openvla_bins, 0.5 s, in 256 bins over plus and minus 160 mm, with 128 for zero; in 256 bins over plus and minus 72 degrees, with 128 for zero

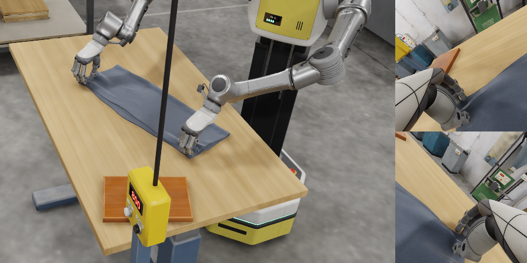R -428 -203 2072, -18 83 53, -64 31 -71, 22, tips 15 31 134, 25 68 135, 6 69 135, -11 68 131. L -29 52 1814, -15 81 57, 64 -35 68, 22, tips 15 -30 134, 24 -68 135, 7 -69 135, -11 -68 131. Camera 1143, 13 -80 -59

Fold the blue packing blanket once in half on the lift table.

126 129 126 128 128 128 88 127 124 127 128 132 128 128 132 128 128 134 128 126 130 126 128 128 128 84 127 131 127 128 124 128 128 124 128 128 123 128
